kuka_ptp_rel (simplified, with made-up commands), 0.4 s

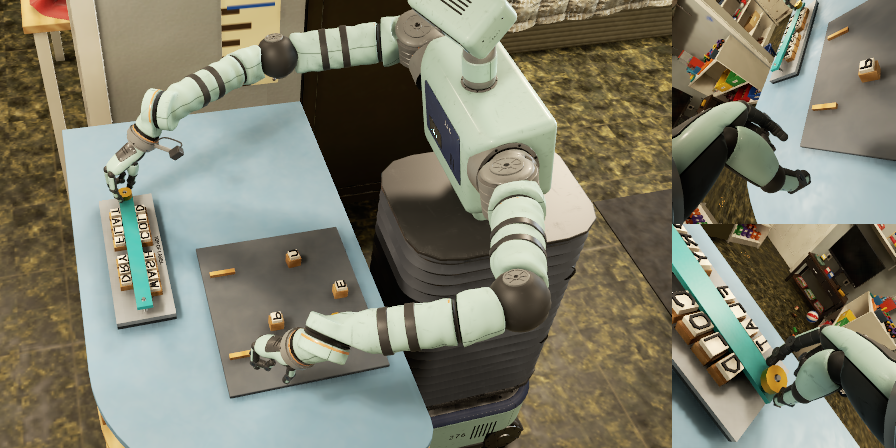R joints 84 35 -60 50 80 -62 39, 743 -152 57, 1 0 -100, 98 22 1, 8, tips -2 24 105, 27 52 106, 5 37 58. L joints 90 92 -90 92 138 -47 -26, 556 379 105, 0 0 -100, -74 67 0, 27, tips 12 -12 104, 13 -67 105, 5 -36 62. Torso joints 180. Base. Camera 764 1157 1308, -25 -65 -72, -96 28 8

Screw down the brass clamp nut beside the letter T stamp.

R: PTP_REL {A1 -0.01, A2 0.10, A3 -0.03, A4 0.26, A5 -0.06, A6 -0.07, A7 0.21}
R: GRIP(21.0)
R: SET_thumb({thumb_x 15.8, thumb_y -8.4, thumb_z -0.1})
R: SET_index({index_x -15.0, index_y 9.0, index_z 0.2})
L: PTP_REL {A1 -0.02, A2 0.11, A3 0.01, A4 0.10, A5 0.02, A6 0.03, A7 -0.05}
